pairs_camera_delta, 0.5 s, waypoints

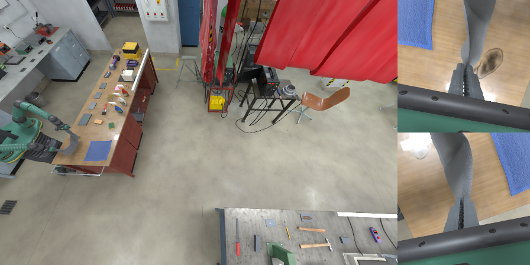R -1615 216 1576, 10 31 95, 99 10 -13, 4. L -1592 17 1682, 6 63 77, -100 1 7, 5. Base. Camera 1745, 2 -48 -88

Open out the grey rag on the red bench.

R: position x=+8 y=+5 z=-10 rotation rx=-0.2 ry=-2.4 rz=-6.0 grip=+1 | L: position x=-6 y=-8 z=+0 rotation rx=-0.5 ry=+0.7 rz=+0.4 grip=-3 | base forward=+0 left=+0 turn_left=+0.0
